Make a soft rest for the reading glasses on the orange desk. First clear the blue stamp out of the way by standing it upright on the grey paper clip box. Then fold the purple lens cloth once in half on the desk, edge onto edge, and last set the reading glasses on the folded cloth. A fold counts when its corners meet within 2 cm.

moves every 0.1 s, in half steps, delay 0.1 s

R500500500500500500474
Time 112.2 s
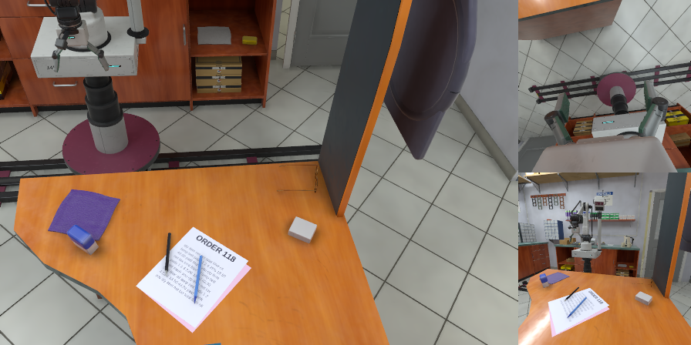C547 R378712544500600500401500485126e345595652

R503504485498502501500
R509512458496508500500
R516520427492512502500
R521526399489518501500
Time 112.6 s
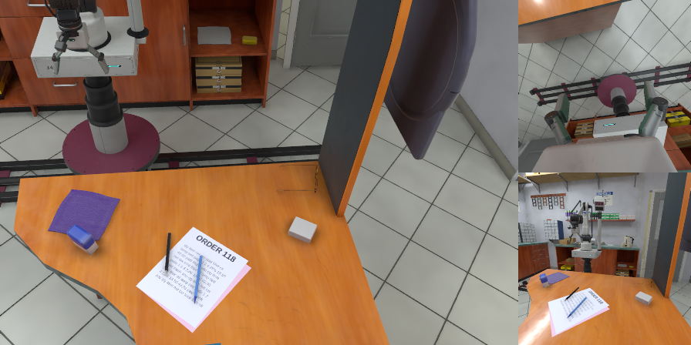C547 R379714538500600498401499489123e347595646

R526530382488520502500
R527534375486522503500
R528534374486522503500
R528534374486522503500
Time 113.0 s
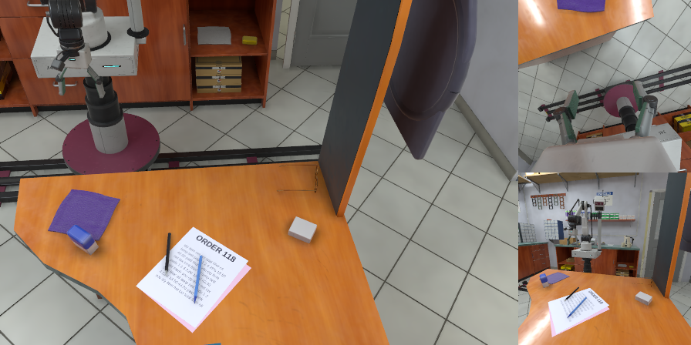C547 R383720517497600491400497502100e353598627

R526532374485520502500
R526534374483520503500
R526532374483522503500
R528532374486522503500
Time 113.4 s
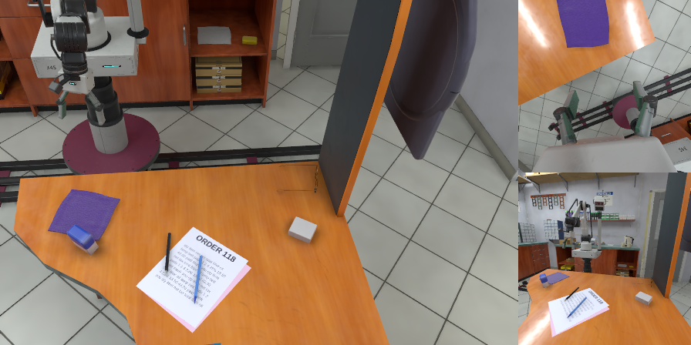C547 R387725498494599484401496513100e357602614

R527532373486522503500
R527534375485522502500
R526534374483522503500
R526534374483522503500
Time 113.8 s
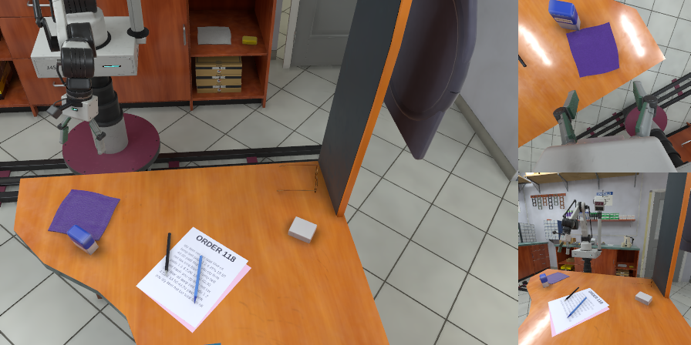C547 R392732473489597476404496529100e365614593

R526532374486520503500
R527532375486520503500
R527532375485520502500
R527532373483522503500
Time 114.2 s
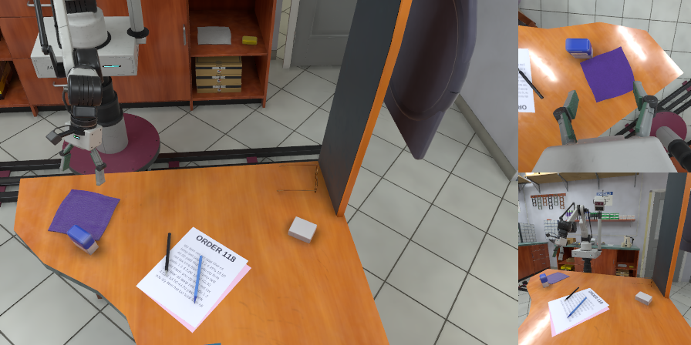C547 R396737453484595471408497540100e369623581

R526538378483522503500
R524546383486520503500
R519552411488514502500
R513556445492508502500
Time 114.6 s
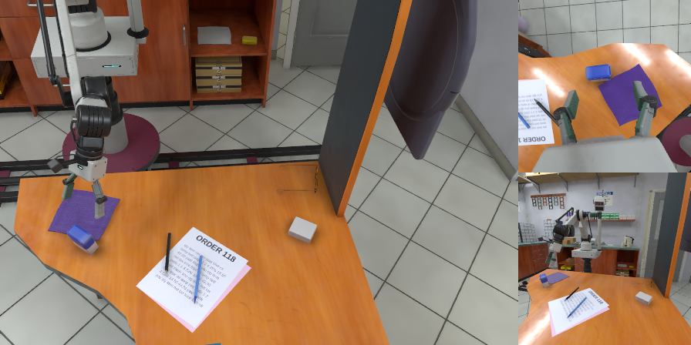C547 R401744432479592466414499551100e375640567

R505544476
R502526492
hold
hold
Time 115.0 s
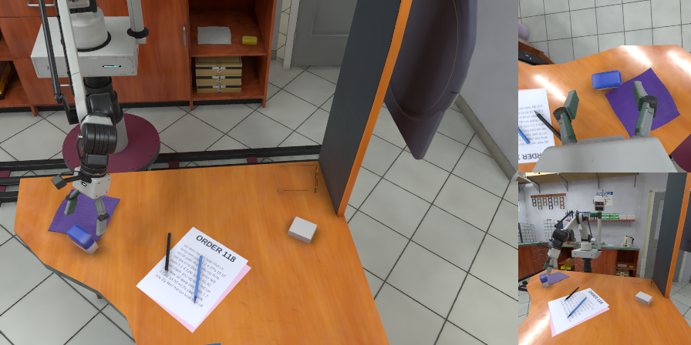C547 R402751427477591464416500554100e377649561

hold
R493512495506502494500
R486528487513502490500
R478550478518502488500
R477562476519500489500
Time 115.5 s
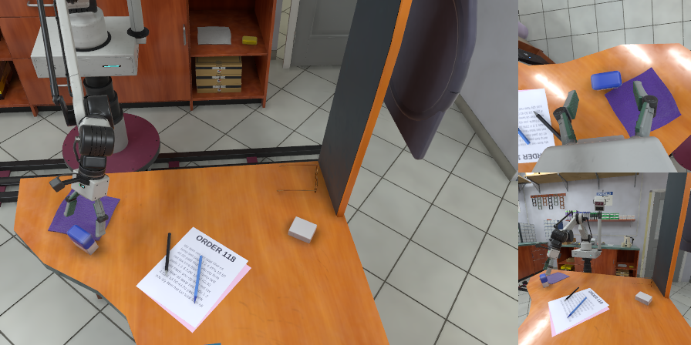C547 R401753427479592467416500554100e376652559

R481560478514500492500
R487550484
R493532492
hold
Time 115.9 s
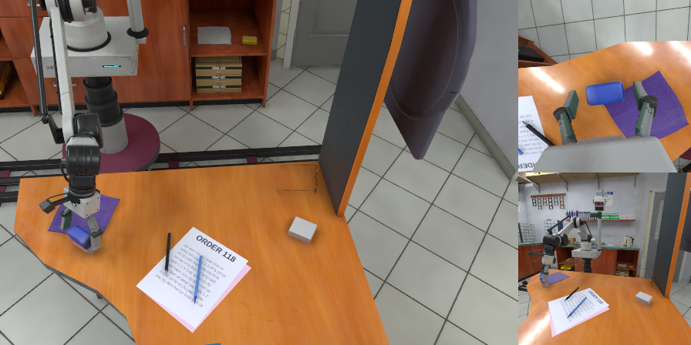C547 R397764423484596476416500554100e374663553

hold
hold
R499500498500500500460
R499500498500500500460
R500500500500500500460
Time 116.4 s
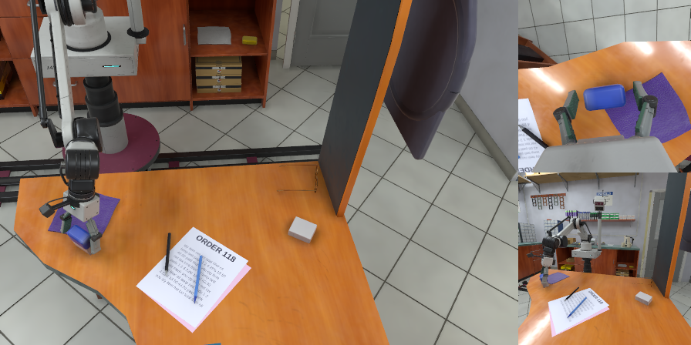C547 R397765422484596476416500554097e374664552

R500500500500500500460
R500500500500500500471
R500500500
hold
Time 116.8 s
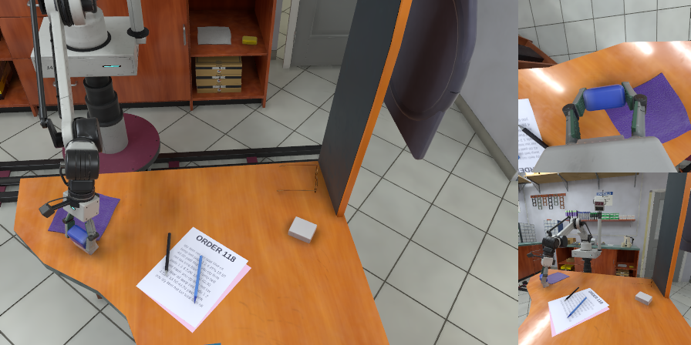C547 R397765422484596476416500554065e374664552

hold
R500496500
R500478500
R500454500
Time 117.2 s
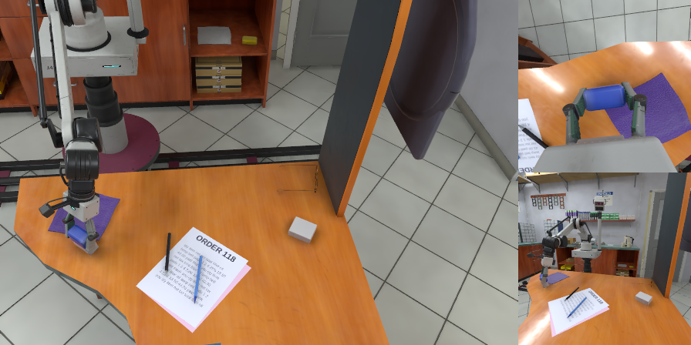C547 R397765422484596476416500554064e374663553

R500426500
R500408500
R500416500
R500434500
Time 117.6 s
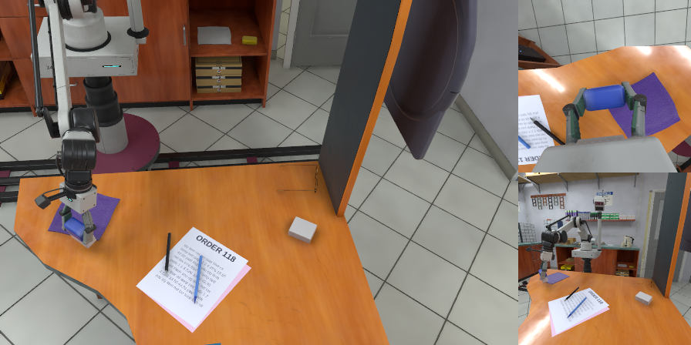C547 R397754422484596476416500554064e373659554

R500462500
hold
hold
hold
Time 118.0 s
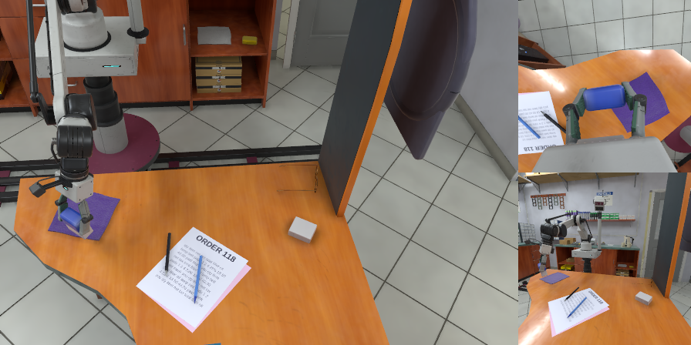C547 R397745422484596476416500554064e373655556

hold
B500502500
B500509500
B500519500
B500529500
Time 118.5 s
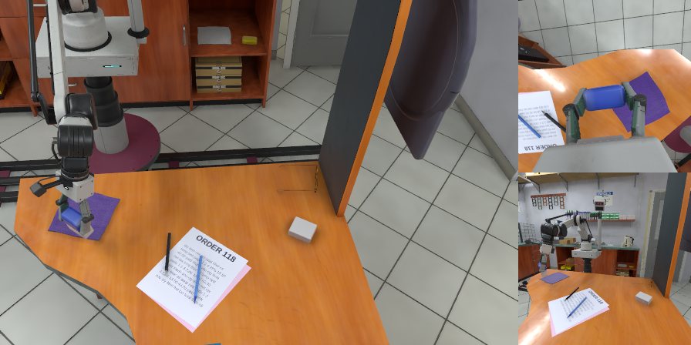C547 R399745423484596476416500554064e377655557

B500538500
B500547500
B500554500
B500559500
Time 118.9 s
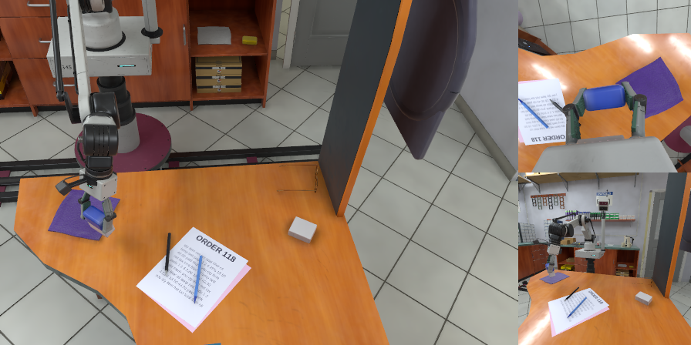C547 R414745425484596476416500554064e390655559

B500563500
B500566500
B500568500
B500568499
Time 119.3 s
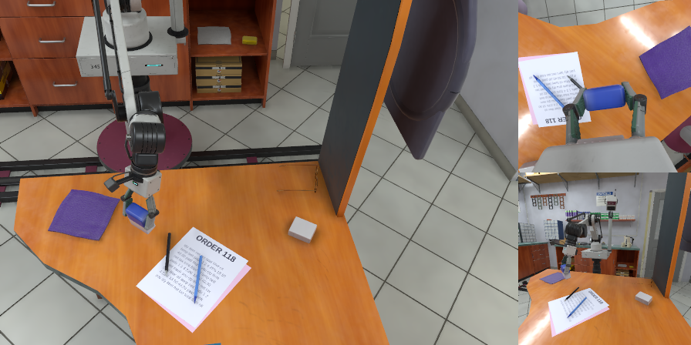C547 R441745429484596476416500554064e417655563

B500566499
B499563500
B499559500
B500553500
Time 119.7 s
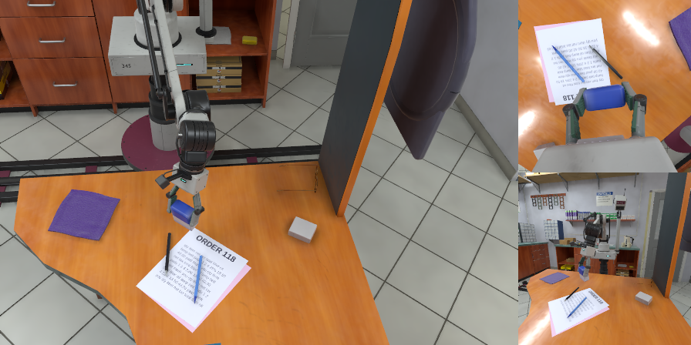C547 R473745434484596476416500554064e452655568

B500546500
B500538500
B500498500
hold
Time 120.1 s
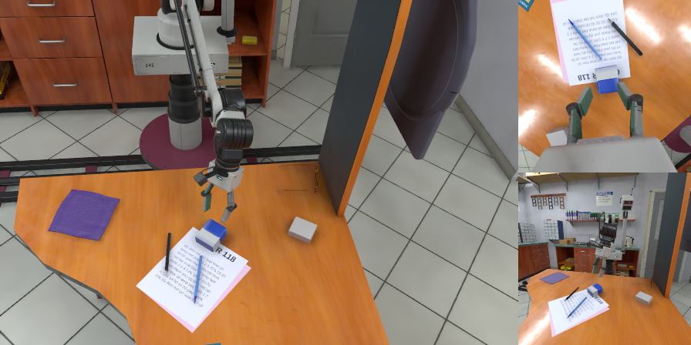C547 R490745436484596476416500554050e466655570

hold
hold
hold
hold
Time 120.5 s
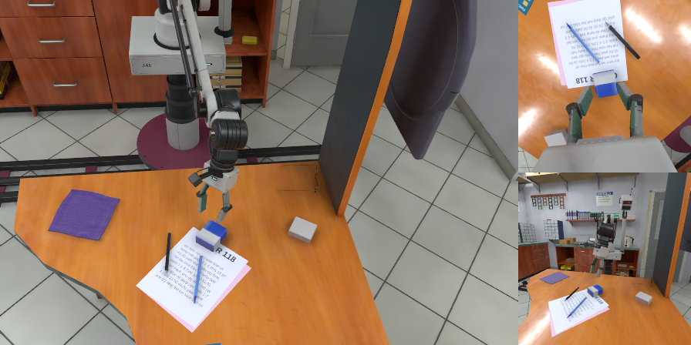C547 R487746436484596476416500554050e462655570

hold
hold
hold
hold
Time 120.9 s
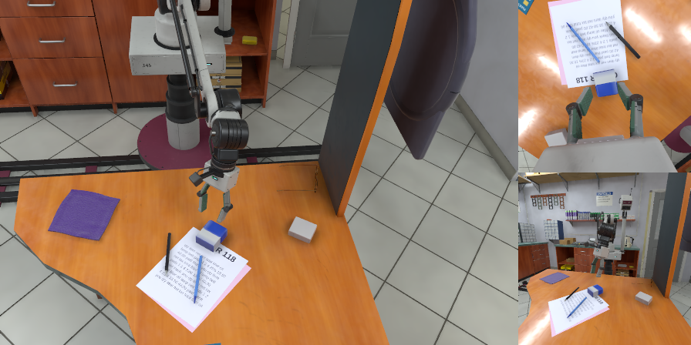C547 R486745436484596476416500554050e462655570

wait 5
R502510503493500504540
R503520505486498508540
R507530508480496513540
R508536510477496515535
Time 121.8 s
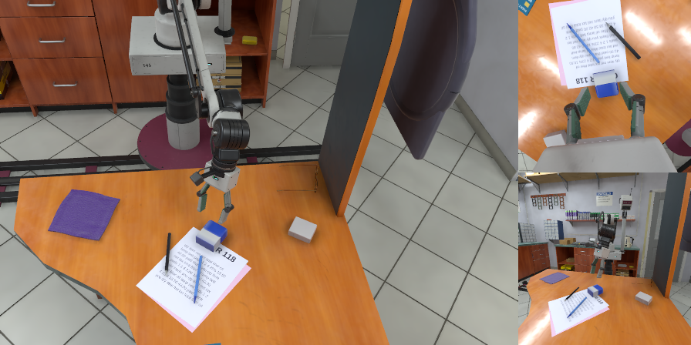C547 R486747436482594473416500554065e462654571

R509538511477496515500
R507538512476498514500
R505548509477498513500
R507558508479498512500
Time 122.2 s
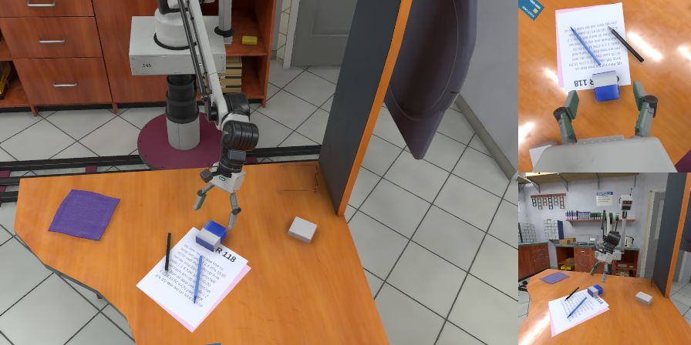C547 R487754438474587457415500552099e466650574

R506568506487498510500
R502572503
R500566500
R500554500
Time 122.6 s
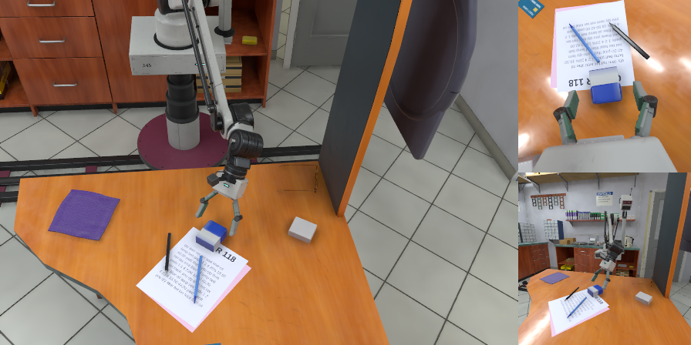C547 R488764439470582451414500551099e469654572

R500532500
hold
R500504500
hold
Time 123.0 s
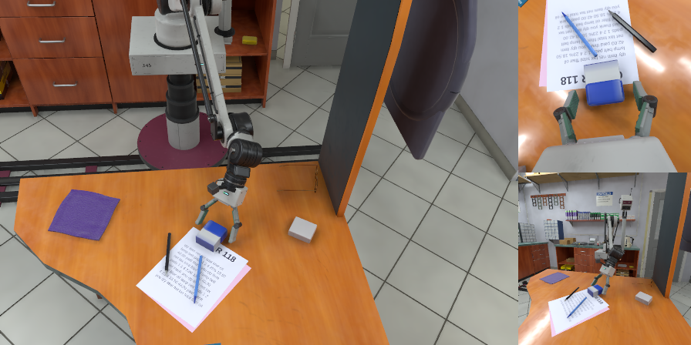C547 R488772439470582451414500551100e469658570

hold
R500500500500500500460
R500500500500500500460
R500500500500500500460
R500500500500500500460
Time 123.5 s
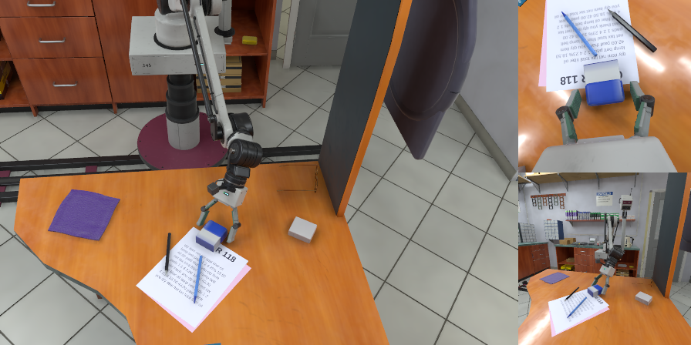C547 R488772439470582451414500551079e469659570

R500500500500500500471
hold
hold
hold
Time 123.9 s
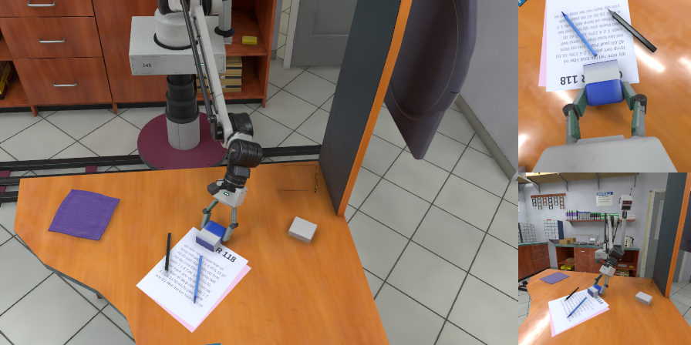C547 R488772439470582451414500551064e469659570

R500484500
R501458502
R504424507
R511398515
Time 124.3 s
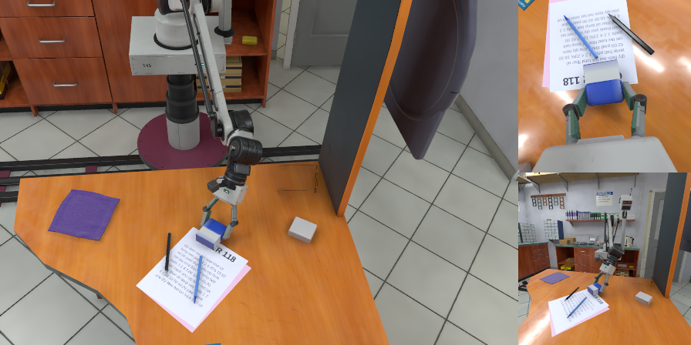C547 R488767439470582451414500551064e469657571

R522394522506506494500
R533412527514516488500
R541440528521526484500
R542464527524530482500
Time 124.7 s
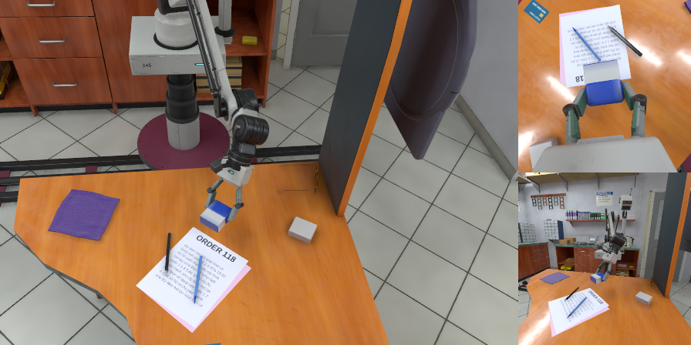C547 R493750443472587459419501558064e469647577

R542476527525532479500
R541482525526532476500
R543484524525532475500
R543486524525530475500
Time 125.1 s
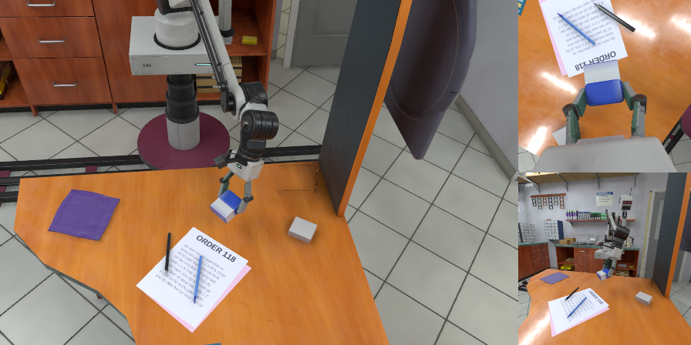C547 R501746448478595478432501573064e470651575

R544488521522530474500
R544490521521532472500
R545492519518532471500
R545494516517532470500
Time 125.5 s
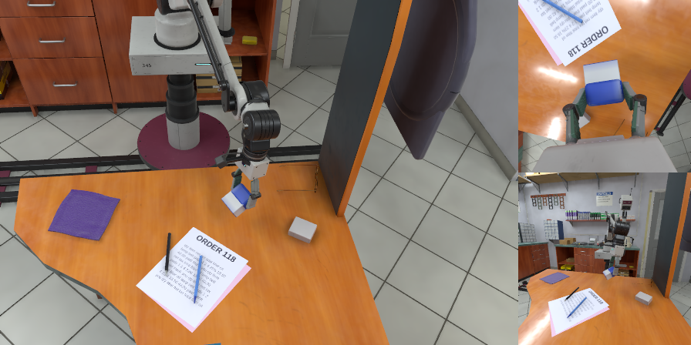C547 R509744452491599493447501585064e470655572

R547496510516530468500
R548496508515530469500
R549498505514530467500
R549500502511532466500
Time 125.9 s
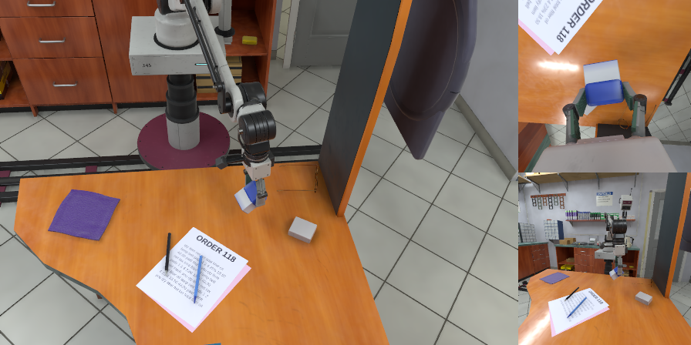C547 R517743453509600503464501593064e469659570

R546502497511532466500
R547502494508532466500
R550502491507532464500
R550502488506532465500
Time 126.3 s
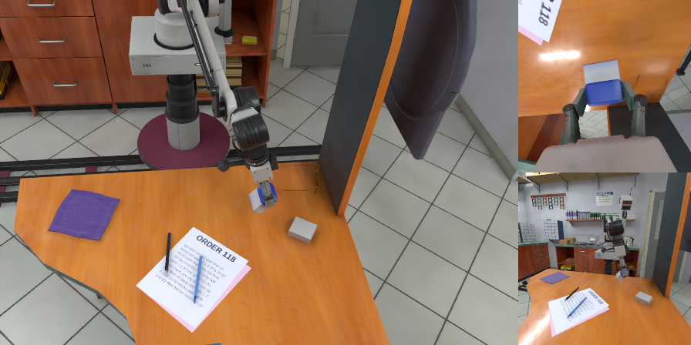C547 R526743453530595504483501599064e467660569

R550502486504532466500
R550504483501532465500
R550502483498532464500
R550502483497532465500
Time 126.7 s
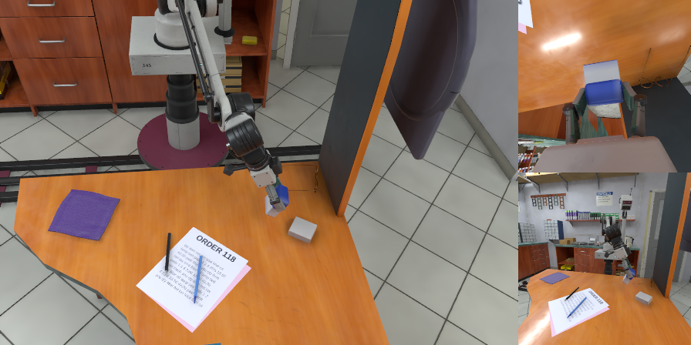C547 R535744450549587498503501600064e466659569

R549500484497530465500
R549500484495530466500
R549500484492532465500
R547500485492532465500
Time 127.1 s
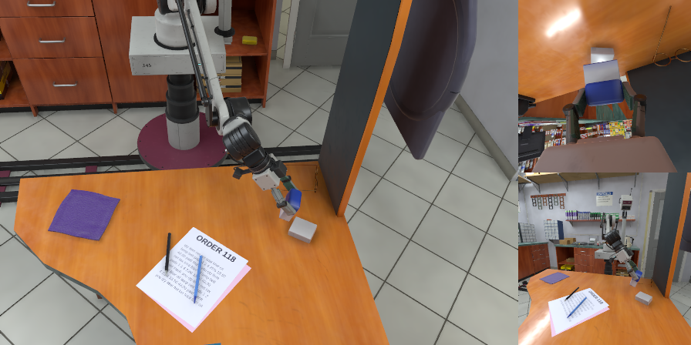C547 R543744447564575485522501598064e466657570

R547506485490532466500
R545516486490530469500
R538530490491526475500
R523544496493516483500
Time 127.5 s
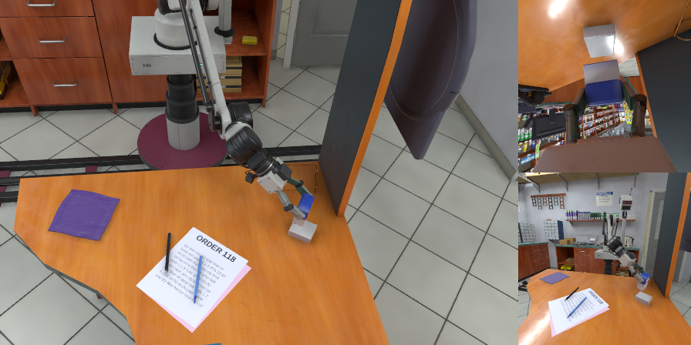C547 R551747445573561469539501592064e468656571

R511544499
R502530499
hold
hold
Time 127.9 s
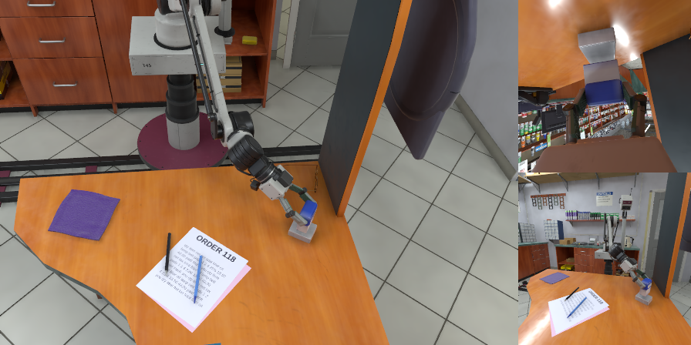C547 R553752444574557465542501591064e469659570

hold
hold
R499510503
R497522504502502499500
R497526504
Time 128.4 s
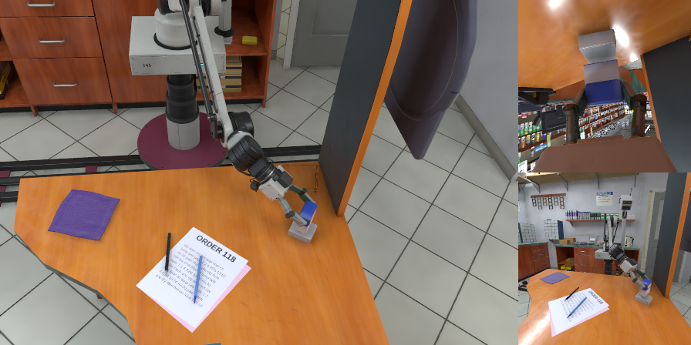C547 R552754445574557465542500591064e469659570

R498524501
R500514500
hold
hold
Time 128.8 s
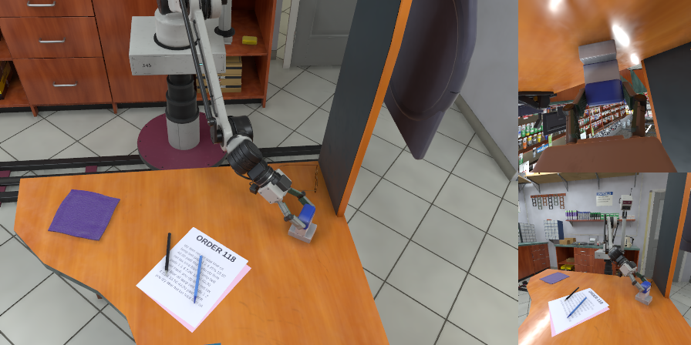C547 R552757445574557465543500590064e469661569

R500502500500500500523
hold
hold
hold
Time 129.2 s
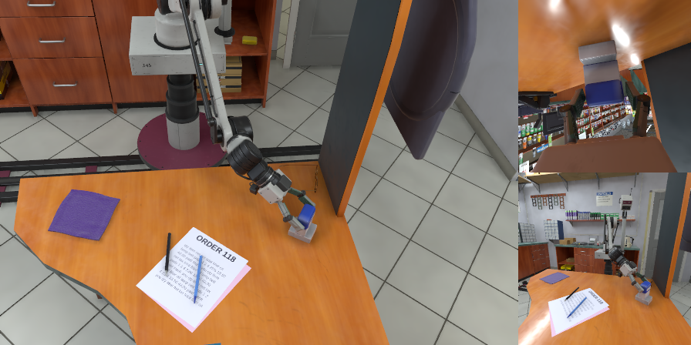C547 R552757445574557465543500590084e469661569

R498496501
R488482507
R473466513
R456446520
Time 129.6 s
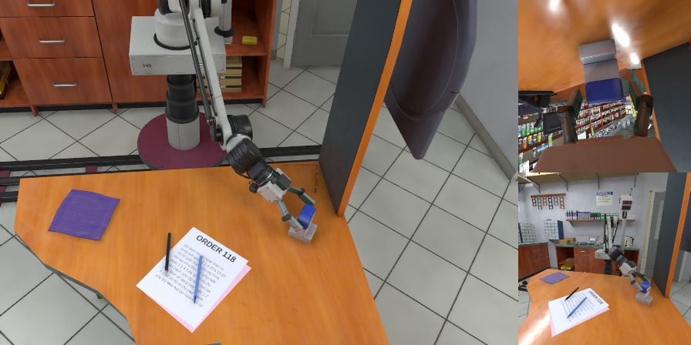C547 R550755446574557465543500590087e468658570

R449434524
R454438524
R464452518
R478474510
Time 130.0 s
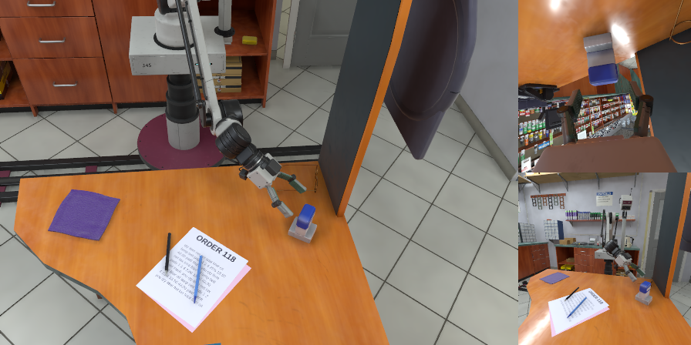C547 R543745449574557465543500590087e464649574

R490488503
hold
hold
hold
R473502501500490504460
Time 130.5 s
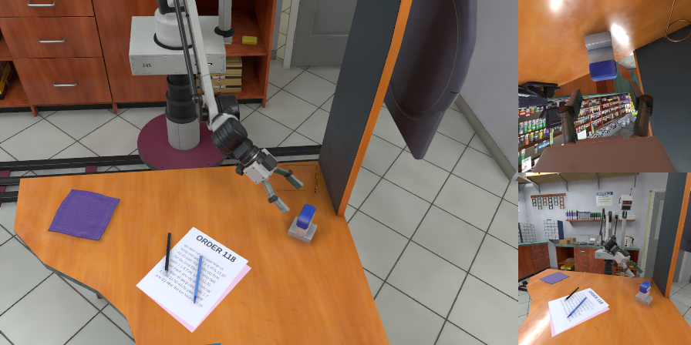C547 R541743450574557465543500590087e463646575

R445504503503482510460
R408506503503472514460
R387508506505464518463
R373510507504460520500
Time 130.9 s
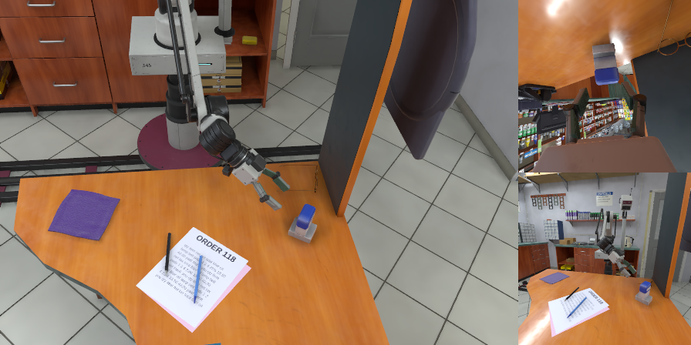C547 R528744451574563477529501596050e456647573

R368510505505458522500
R366510506505458522500
R366510506503458521500
R366510506501458522500
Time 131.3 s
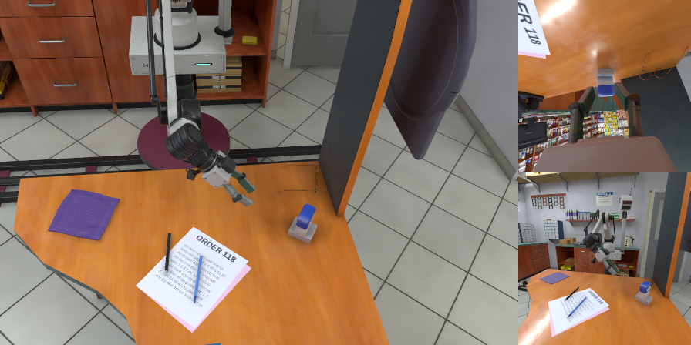C547 R508745452569572494508501600040e449649570

R366510506499456523500
R366510506499458523500
R365510504498458522500
R366510506496458521500
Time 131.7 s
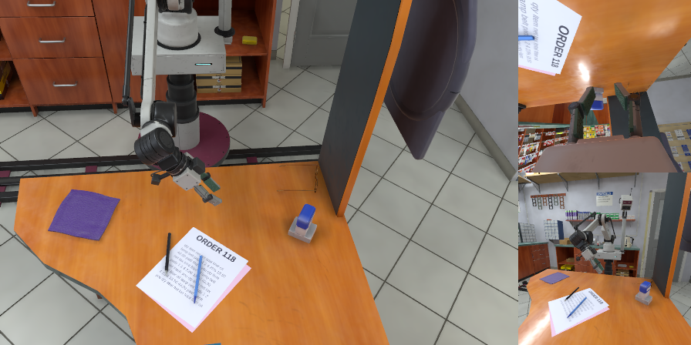C547 R481747453557581511479501598040e440655566

R365510504494458522500
R365510504492458523500
R365510504492458523500
R366510502491458521500
